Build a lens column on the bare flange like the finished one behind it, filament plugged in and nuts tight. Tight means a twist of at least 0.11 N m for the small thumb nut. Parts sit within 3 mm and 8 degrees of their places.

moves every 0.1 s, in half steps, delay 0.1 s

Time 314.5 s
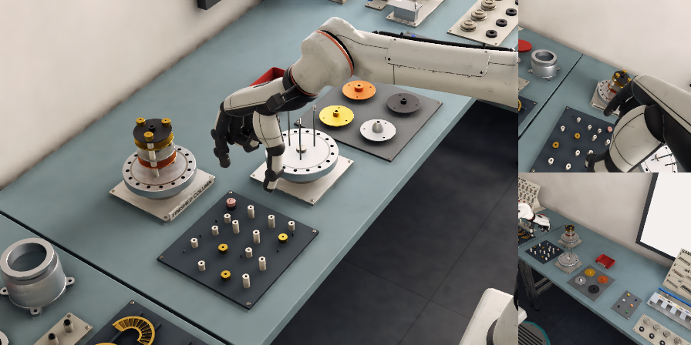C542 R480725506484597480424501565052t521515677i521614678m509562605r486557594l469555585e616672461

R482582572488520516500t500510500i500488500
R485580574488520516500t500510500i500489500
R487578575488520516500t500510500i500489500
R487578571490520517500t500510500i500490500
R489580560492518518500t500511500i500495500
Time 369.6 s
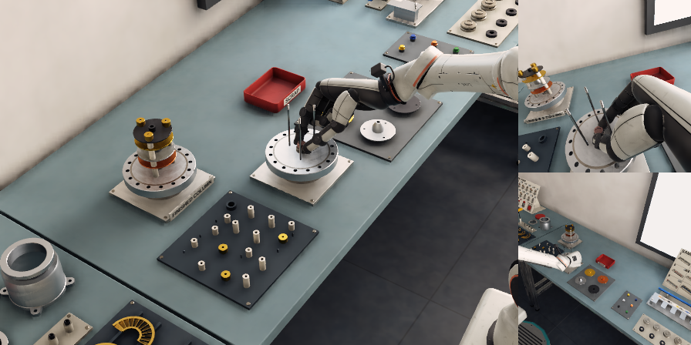C542 R509757563438568460445499584001t522550676i523581678m510564589r486561580l469559573e606673473

R501498498t500505498i501494498
Rt500499500i500501500
R500496500
R498494499501500498500t501498500i500501500
R496484495507498488500t501498500i500501500
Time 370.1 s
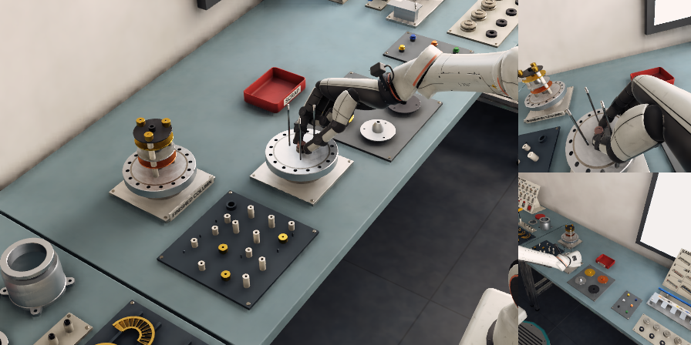C542 R509756563438568461445499584004t522548676i522583679m510564589r486561580l469559573e606673472

R492472493516496477500t501497500i500503500
R491468492519496470500t500498500i499503499
R491474492519498471500t499501501i500496500m499498517r500496514l501496512
R494482494513498482500t498503501i500495500
R499492497t499504501i501494500m499500512
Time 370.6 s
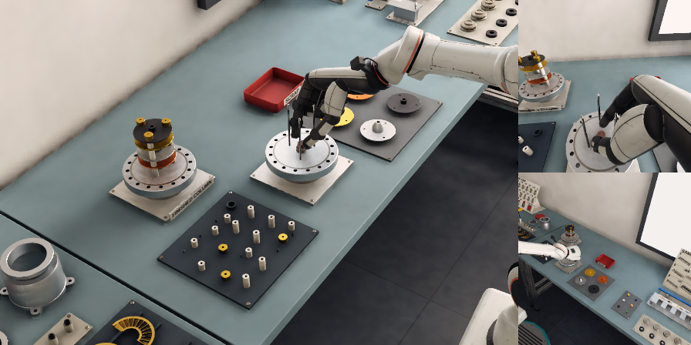C542 R508751562454583469444500583008t522545676i522586678m510562594r486559583l469557576e608672467

R499500497t500506500i501494500
R499504497t500506500i501494500
R501502498t500506500i501494500
Rt500506500
Rt500506499
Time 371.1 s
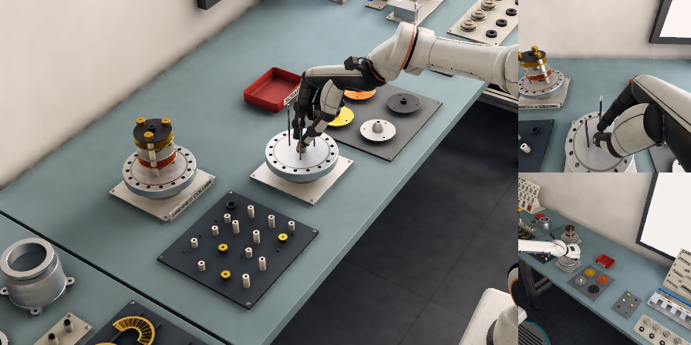C542 R508751562457585470443500582000t521553677i524576679m509562605r486557593l470555584e608672466

Rt500503499i500496499
Rt500506498i500493498m500500498r500500499l500500499
Rt501510497i502488496m500500495r500500496l501501496
Rt501514496i502486495r500500496
Ri502487495m500500495r500500496l501501496
Rt501514495i502487495m500500496r500500496l501501497
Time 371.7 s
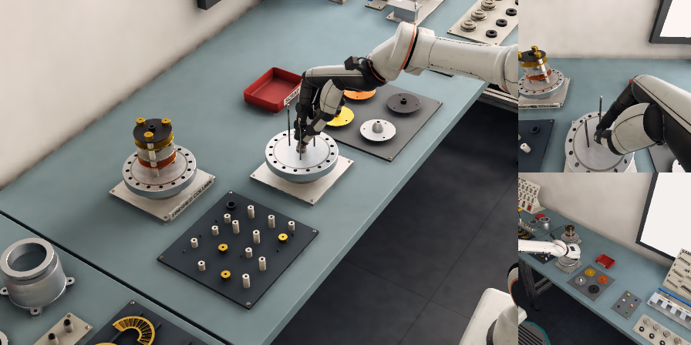C542 R508751562457585470443500582000t521557677i524573678m508563602r486557590l470556581e608672466

R501504498m501500496r500501496l500501497
R501514498t502514495i503484494m501500496r500501496l500501497
R501520498i503484494m500500496r500501496l500501497
R499520497i503483494m500500496r499501496l500501497
R499522497i502484494m500500496r499501497l500501497
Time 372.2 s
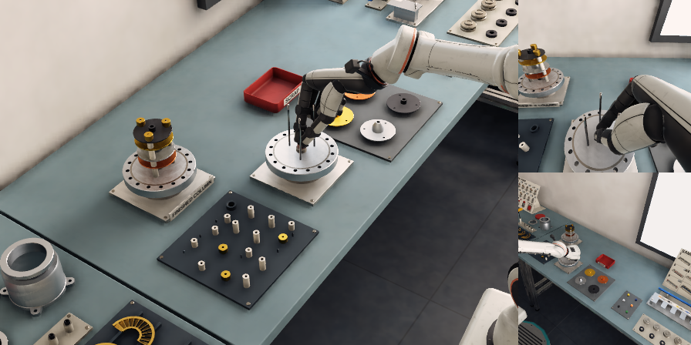C542 R508753562456585470443500582000t522558676i524573678m509564595r486558584l470558576e608672467

R501526498m500500496r499502498
R500530500r500502498l500501498
Ri503483494m500500498
Rr500502499
Ri503485494
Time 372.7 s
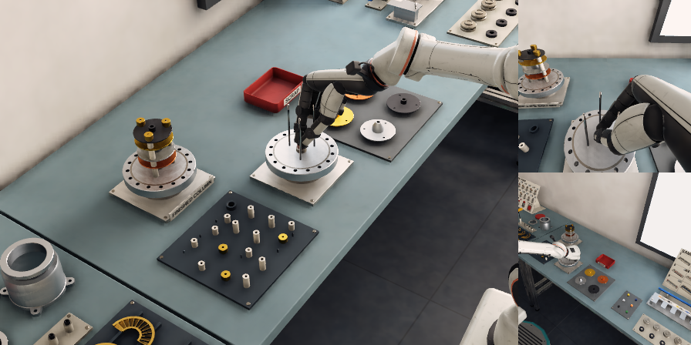C542 R508753562455584470443499582000t522558676i524573678m509564590r486560580l469559572e608672467

R499528497t499510497i501490497m500500501l501500501
R499512497t499513496i501487495r500499501l501499501
R501486498t500515495i502485494
R502448501r500500499
R499408502i503482494m500500499l500501499
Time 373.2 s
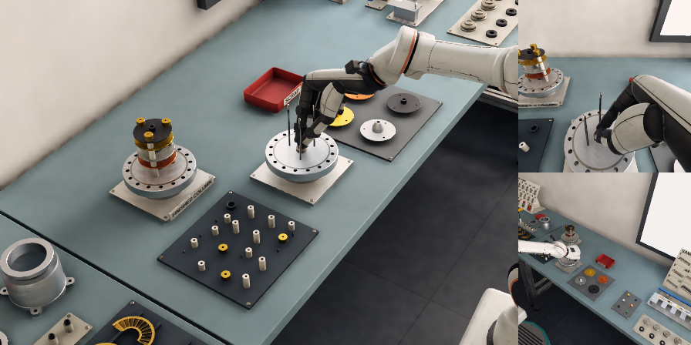C542 R508752562457585470443500582000t522558676i523573678m509564590r486560581l469559573e608672467

R498392499t501511496i502486495m500500501r499500500l500500501
R496392495501496498500t500500499i500499499m500500503r500497504l501498505
R479416472501490498500t500489500i498515501m500498512r500499508l501497509
R456456440502484497500t500486500i498515500m500498513r500498511l501497509
R439490422502480497500i498514500
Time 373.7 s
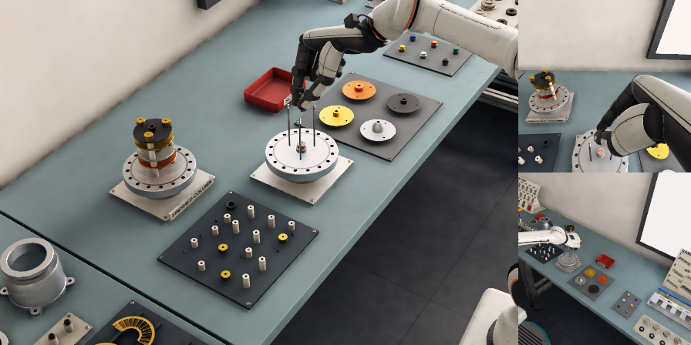C542 R507729561457585470442499581000t521556676i523574678m509563593r486559583l469557576e610672463

R436506418502478497500r500498505
R440526423502478497500m500500502r500500502l501500502
R446550426503478499500i500501500r500500501
R456570440503478499500
R464584450503478499500
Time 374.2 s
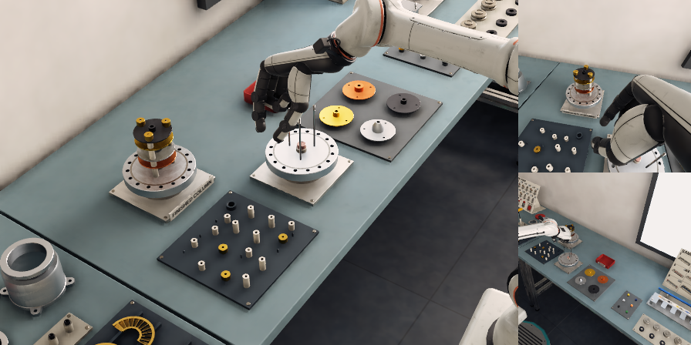C542 R490731539468588465426500568011t521543676i522590678m509562606r486557594l470555585e610672463

R471594463501480498500
R475600472501480498500
R481588480503482499500
R493570492502488501500
R501542498502494501500
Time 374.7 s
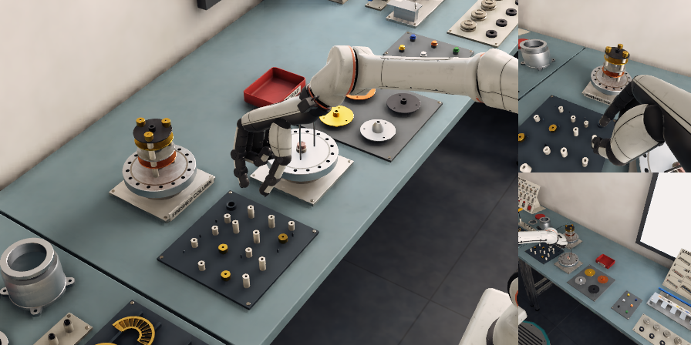C542 R482753529477590462415501553012t521543676i522590678m509562606r486557594l470555585e603672469

R503518502
hold
hold
hold
hold
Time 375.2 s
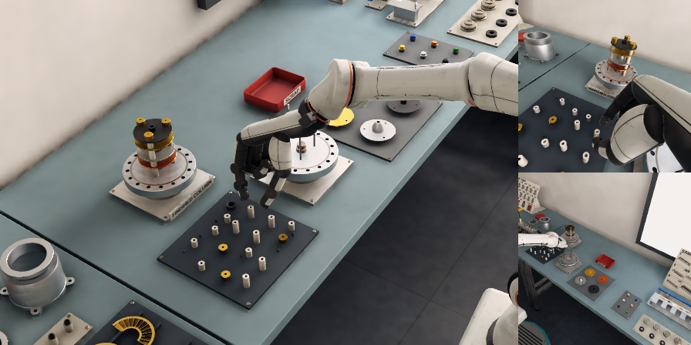C542 R482761528479590462413500549012t521543676i522590678m509562606r486557594l470555585e601673471

R493512496
R487524495
R490530494
R496524495t500502500i500497500
R501514498t500504500i500495500
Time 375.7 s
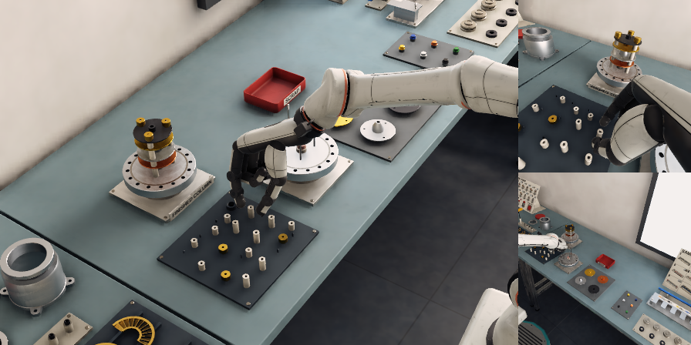C542 R480766527479590462413500549011t521543676i522590678m509562606r486557594l470555585e599673472

R503504499t500504500i501495500
Rt500504500i501494500
R503500499t500504500i501495500
Ri500494500
Rt499504500i500494500
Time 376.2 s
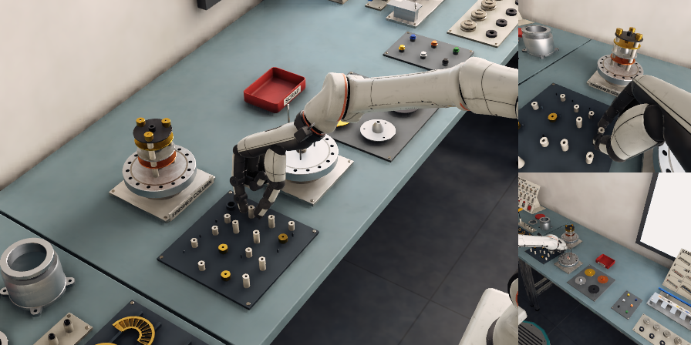C542 R480768527479590462413500549002t522548676i523582678m509562606r486557594l470555585e599673473

R502498501t500504500i500499499
Rt500502499i501496498m500500499l500500499
Rt501506498i501492497m500500496r500500497l500501497
Rt501509497i502489497m500499495r500500496l501500496
R501496498t501507498i502491498m500500495r500500496l501501496
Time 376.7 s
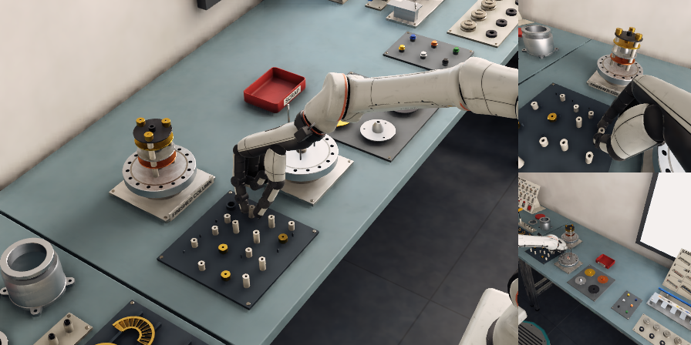C542 R480768527478590462413500549000t522550676i523579678m509562603r486557592l470556583e599673473

R500492500t501504499i501495499m500500495r500500496l501501496
R502488501t500503499i500496498m500500495r500500496l501501496
R503486499i500496498m500500496r500501496l500501497
R502474501500496500500m500501497
R502452504500490500500r499502498
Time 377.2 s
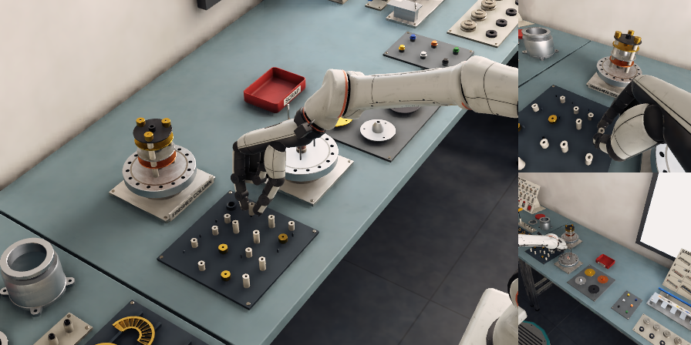C542 R480765527479590462413500549000t522550676i523578678m509562596r486558585l470557577e599673472

R506432517500482500500t500505499
R514422533500474500500
R522418550498470499500i501495499r500501499l500500499
R526416559498468499500t500506498i501494498m500500498r500501498l500501498
R530418565497466501500t500507498i501493498m500501497r500501497l500501498
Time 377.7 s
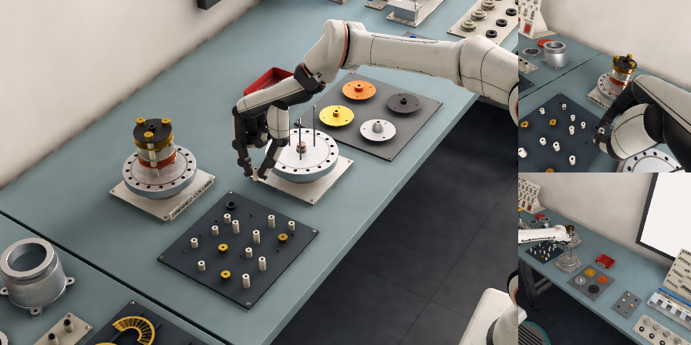C542 R483746535487590459405500530000t522550676i523579678m509563594r486559584l469558576e597674476

R531420566497466501500t501508497i501492497m500501496r500501497l500501498
R534426565498468499500t501509497i501491497l501501498
R533430563498468499500m500500498r500501498
R532444562498470499500
R531462563497472498500m500500499
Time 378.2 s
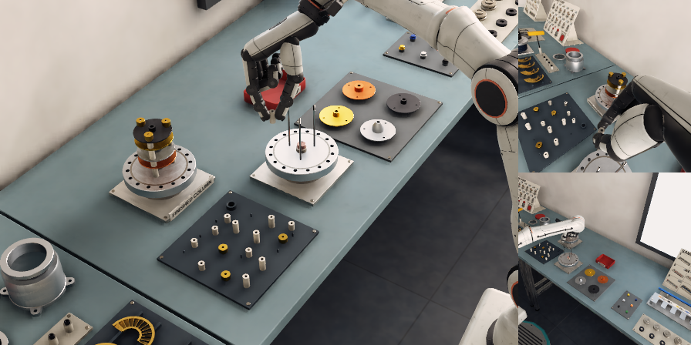C542 R491725551499591458400499501000t522550676i523578678m509564590r486561580l469559573e588681494

R531478563497474498500
R527502550497478498500
R519524531498482499500
R509524512498488499500
R503510502t500507498i501493498
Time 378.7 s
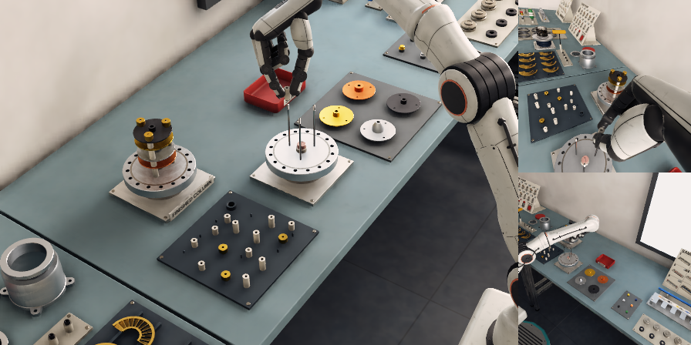C542 R497725564507590458402499481000t522550676i523578678m509564589r486561580l469559573e580694513

Rt500504499i501496499
Rt500503499i500497499m500499502r500500501l500499501
R501500498m500499503r500499503l501499502
R501508498m500499504l501499503
R501516498r500499502
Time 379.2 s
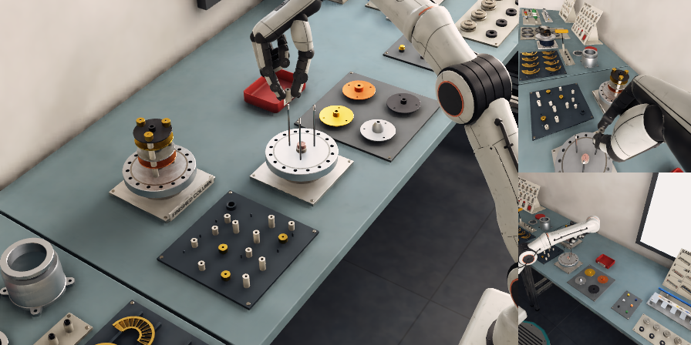C542 R498726564508590457402500480000t522550676i523579678m509563592r486560582l469558574e579696515

R499518497
R499516497
R501510498
hold
hold
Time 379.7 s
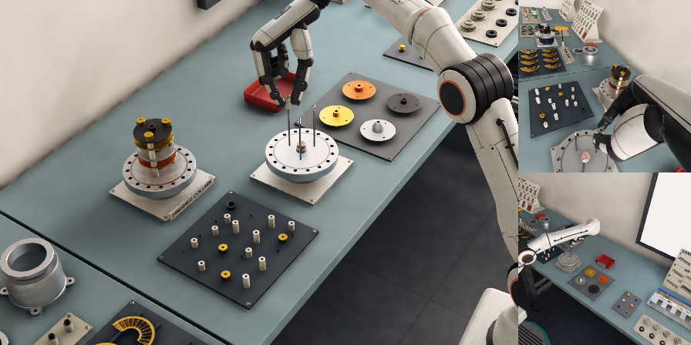C542 R497730564509590457402500480000t522550676i523579678m509563594r486559583l470558576e580695514

R501498498
hold
R501510498
R500538496
R500564496
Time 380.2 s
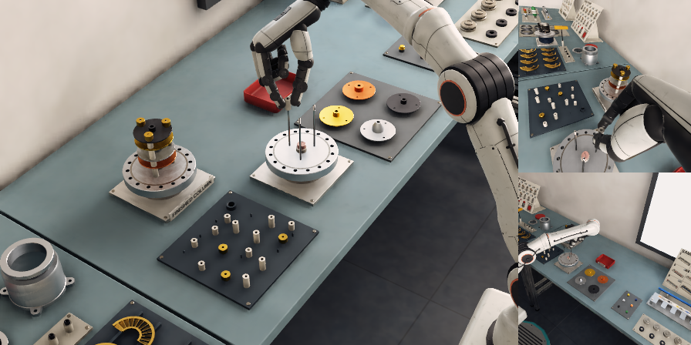C542 R497732564508590457402500480000t522550676i523579678m509563594r486559583l470558576e580695514

R498580499
R497584501t501506499i501496499m500500501r499500501
R501574498t501507499i501495499m499500500r499500500
R502554497t500505499i500498499m500500499r500500499
R501526498t500501500i499500500m500500499r501500499
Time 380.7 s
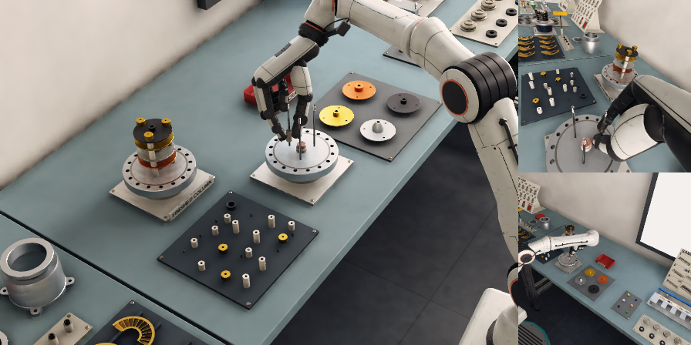C542 R497751564509590457402500480000t522549677i523577678m509563594r486559584l469558576e580694513

R501506498t500499500i500501500
Rt499498500i500502500
Rt499497500i500503500
Rt499496500i499504500
Rt499492500i499509500m500500503r500499503l500499502
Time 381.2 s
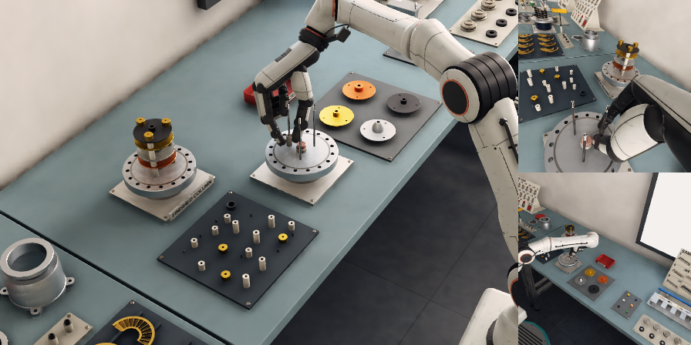C542 R497755564509590457402500480002t522548676i523580678m509563594r487559583l470558576e580694512

Rt499491500i499508500r499499506l499500504
Rt498491501m500500503r499499506l500500504
R503490499t498491501m500500503r500499506l500500504
R506462501i499501500m499500503r500500503
R506428501t500500501m499500503r500500503l500500502
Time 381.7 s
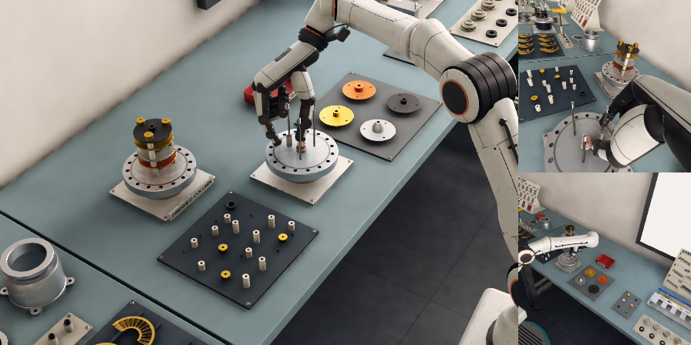C542 R497754564509590457402500480016t521538676i522588678m509563598r486557591l469557581e580694512

R504400498t501505500m500500503l501499502
R499392493t501504500i500499500m500499506l501498502
R494394485500504500500t501504500i500501500r500500501l501499501
R486420469498510499500t500502500l501499501
R470466444498516499500
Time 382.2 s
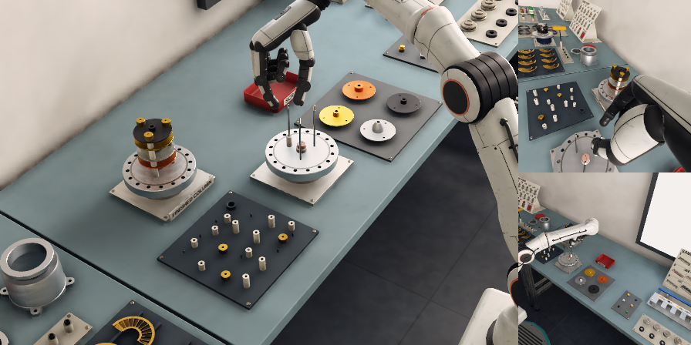C542 R496728562507590457402499483012t521542677i522589678m509561605r486557594l470556584e580693512

R459506426500520500500
R459532415500522500500
R463548415502524501500
R465558416502524501500
R465562416501526503500
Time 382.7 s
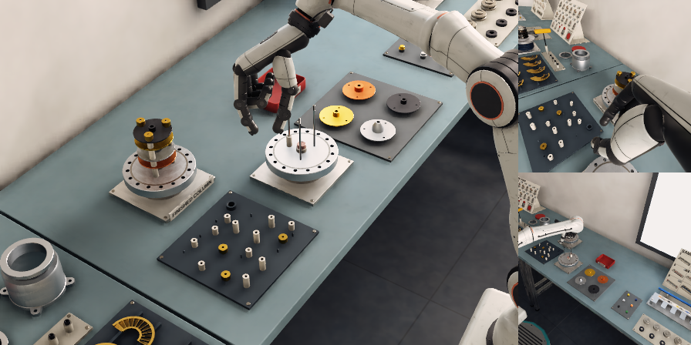C542 R486733543500590456400501502012t521542677i522590678m509562606r486557594l470555584e586681494

R466560418501526503500
R464558418502526501500
R464562422502526501500
R467568428502524501500
R479568451503520502500
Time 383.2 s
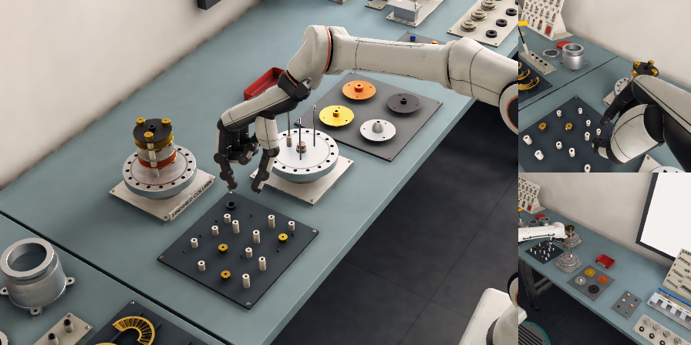C542 R476750522490590457403501524012t521542677i522590678m509562606r486557594l470555584e594675477

R493560475502516504500
R500538491
hold
hold
hold
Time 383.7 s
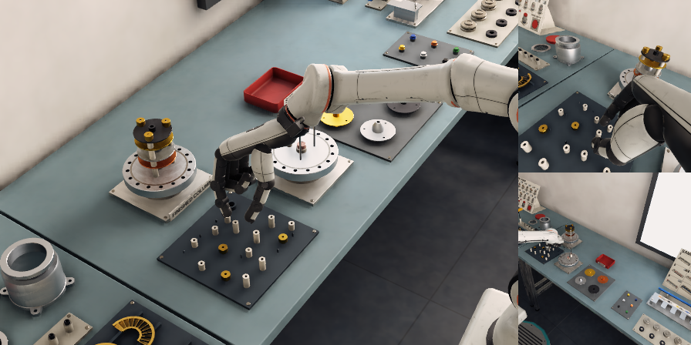C542 R474761517485590459406499533012t521542677i522590678m509562606r486557594l470555584e596674473

hold
hold
R496512500
R489526499
R492530498
R499524497t500503500i500498500
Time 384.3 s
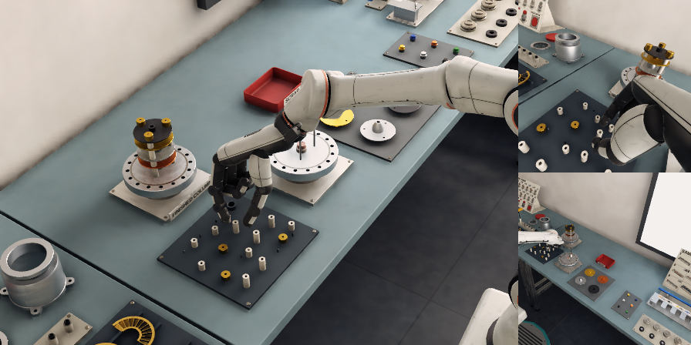C542 R472764517485590459405499533012t521542677i522590678m509562606r486557594l470555584e595674474

R503514499t500505500i500496500
R502504501i500495500
R502502501t500504500i500495500
Rt500504500i501495500
R503500499t500504500i501495500
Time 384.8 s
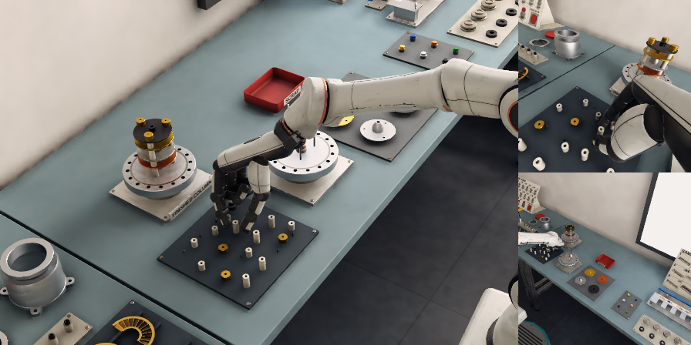C542 R472768516485590459406499533003t522548677i522584678m509562606r486557594l470555584e594674475

Rt500504500i501495500
Rt500504500i500495500
Rt500502499i500497499r500500499
Rt500506498i501494497m500500497r500500497l500501498
Rt501509497i502490496m500499495r500500496l501500496
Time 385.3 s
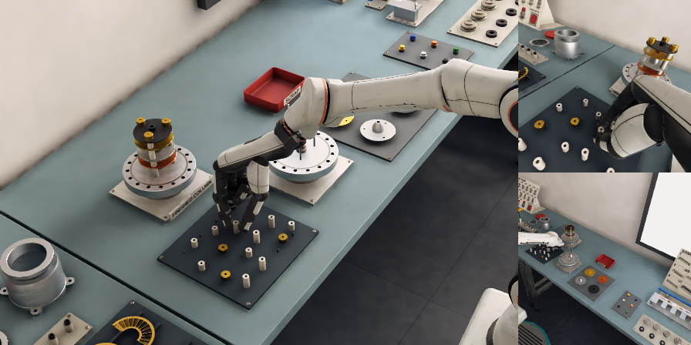C542 R472768516485590459406499533000t522551677i523580679m509562605r486557594l470555584e594674475

Rr500500496l501501496
R504498500t501510497m500500495r500500496l501501496
Rm500500495r500500496l501501496
Rm500500496r500501496l500501497
Rt501509497m500500496r500501496l500501497
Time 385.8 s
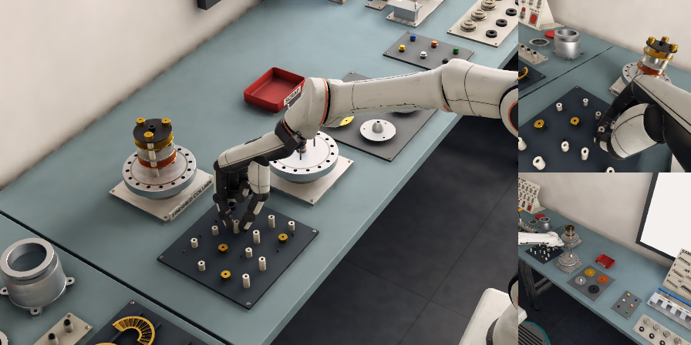C542 R472768517485590459406499533000t522552676i523580678m509561597r486557587l470557578e594674475

Rm500500496r499501496l500501497
Rm500500496r499501496l500501497
R502494501t501508498m500501496l500501497
R502488501r500502498
R502482501m500502498r500502498l500501499
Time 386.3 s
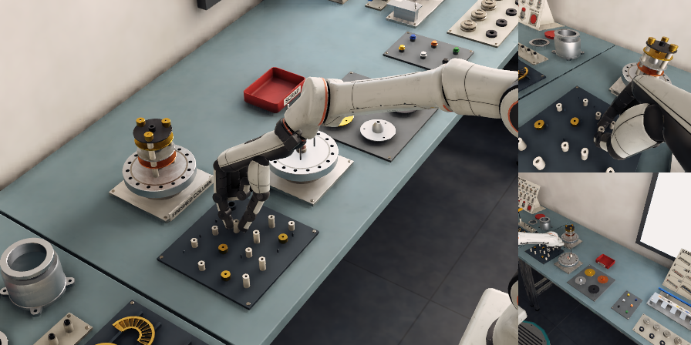C542 R472767517485590459406499533000t522552676i523580678m509562591r486559581l469559573e594674475

R503470499500504500500
R505450503500510500500
R518432517500516500500
R537426537501522498500
R553428553501528498500
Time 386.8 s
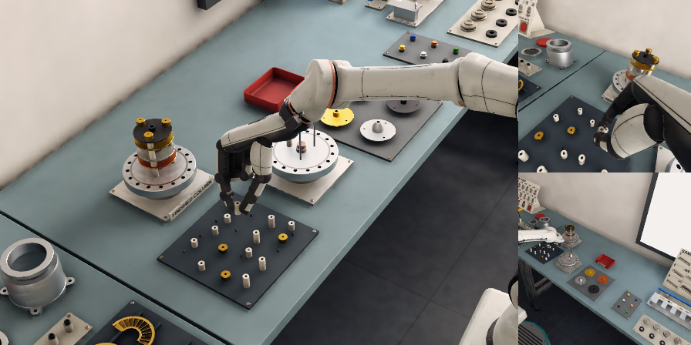C542 R475755520481590460409499542000t522552676i523580678m509564590r486560580l469560572e599673472

R561434562500530500500
R565442564500528500500
R566442563499528497500
R565442560499530497500
R565444564501530498500
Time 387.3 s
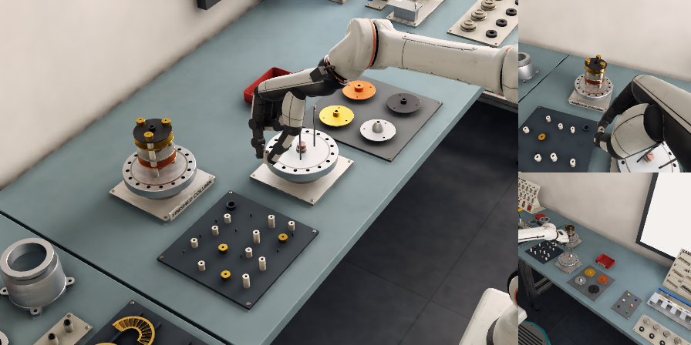C542 R491738537471590467424500565000t522552676i523580678m509564590r486560580l469560572e610672464

R564444566501528498500
R563440568502528497500
R563446568502530497500
R563462572501530498500
R555488566501526498500
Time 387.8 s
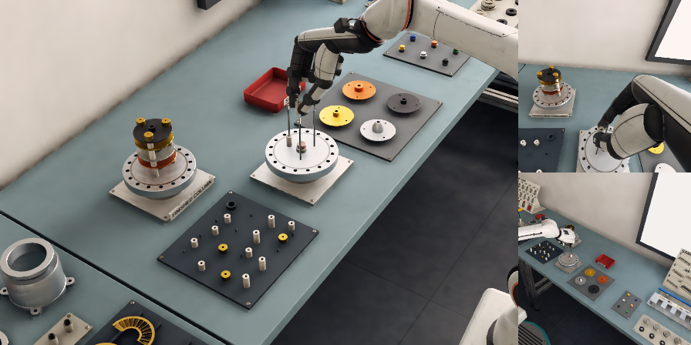C542 R508723556463590476446499584000t522552676i523580678m509564590r486560580l469560572e614672458

R536518541501518498500
R519530520501512498500
R508518507
R502504501
hold
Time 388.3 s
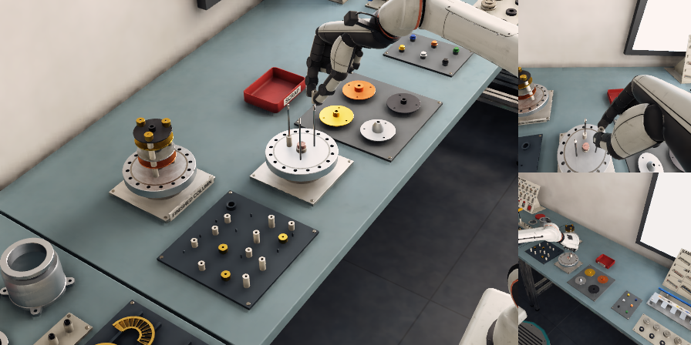C542 R516726564460590481456500590000t522552676i523580678m509564590r486560580l469560572e614672457

R500500500501500498500
hold
hold
R499506502
R498514503
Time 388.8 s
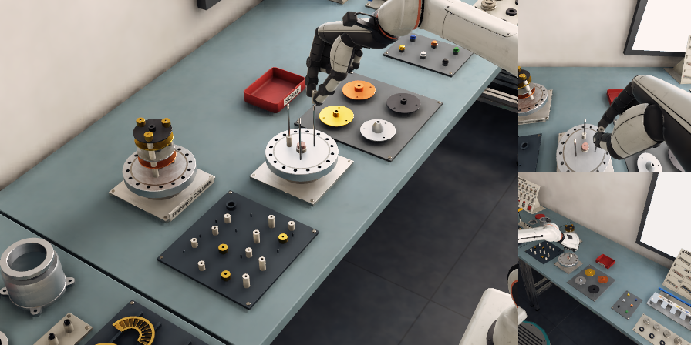C542 R516726565461590481457500590000t522552676i523580678m509564590r486560580l469560572e614672458

R497518501
R498514499
hold
R500502500
hold
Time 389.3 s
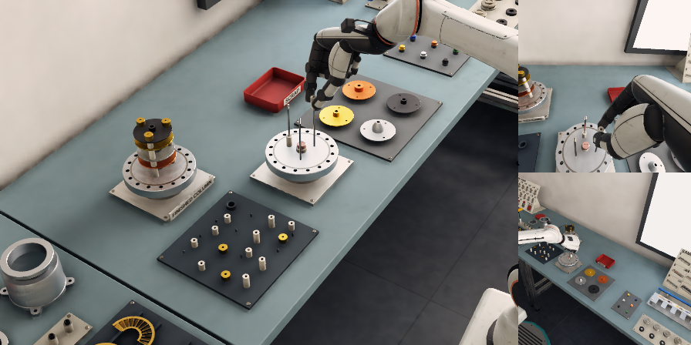C542 R515730565461590481456500590000t522552676i523580678m509564590r486560580l469560572e613672458

hold
hold
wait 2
Rt502510497m500500499r499501499
hold
hold
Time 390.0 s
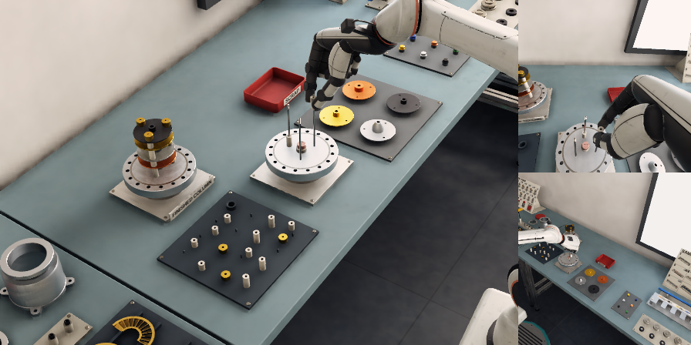C542 R515730565461590481456500590000t522552676i523580678m509564589r485561579l469560572e613672458

R501530498
R501562498
R499584502
R497588505
R499580502
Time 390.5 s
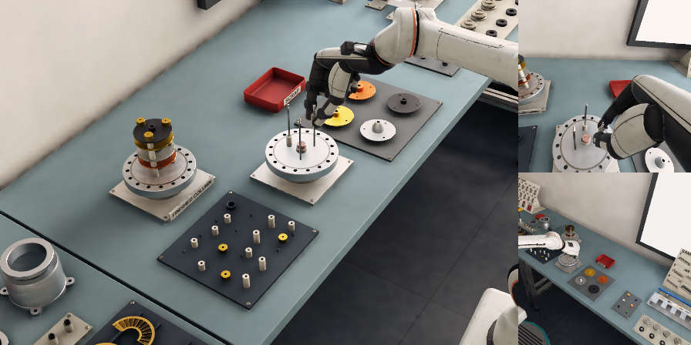C542 R515744565461590481456500590000t522552676i523579678m509564589r485561579l469560572e613672459

R501564498t501508498i500495498
R501538498t500503499i500499499
R501514498t500499500i500501500
R501498498i500501500
Rt500498500i500502500
